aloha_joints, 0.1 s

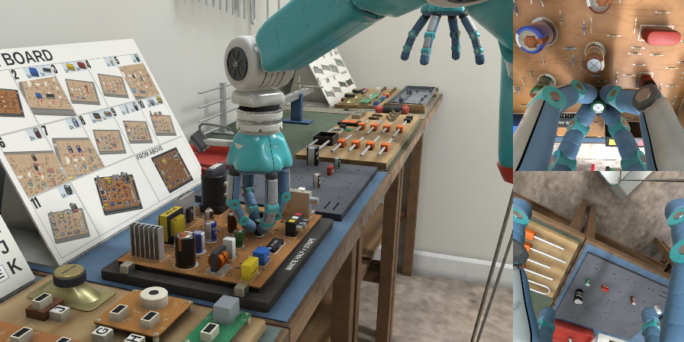R joints 107 17 -54 102 106 -105 21, 285 49 211, 0 0 -100, 0 100 0, 126, tips 0 -73 123, 72 0 123, 0 72 123, -72 0 123. L joints 70 115 -89 114 -79 64 -13, 313 552 19, 0 0 -100, 90 -43 -1, 8, tips 0 11 123, 11 0 123, 0 -10 124, -10 0 124. Torso joints 333. Base. Camera -154 1114 296, 62 -74 -27, -77 -64 0
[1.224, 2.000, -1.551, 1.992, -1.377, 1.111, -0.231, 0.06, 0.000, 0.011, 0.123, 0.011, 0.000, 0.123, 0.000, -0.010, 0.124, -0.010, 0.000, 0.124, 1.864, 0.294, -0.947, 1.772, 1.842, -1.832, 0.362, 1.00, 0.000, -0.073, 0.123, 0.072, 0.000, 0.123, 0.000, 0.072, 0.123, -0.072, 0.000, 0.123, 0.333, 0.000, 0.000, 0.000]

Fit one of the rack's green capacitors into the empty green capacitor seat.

[1.225, 2.006, -1.549, 1.996, -1.375, 1.115, -0.233, 0.11, 0.000, 0.015, 0.122, 0.015, 0.000, 0.122, 0.000, -0.014, 0.123, -0.014, 0.000, 0.123, 1.864, 0.294, -0.947, 1.772, 1.842, -1.832, 0.362, 1.00, 0.000, -0.073, 0.123, 0.072, 0.000, 0.123, 0.000, 0.072, 0.123, -0.072, 0.000, 0.123, 0.333, 0.000, 0.000, 0.000]
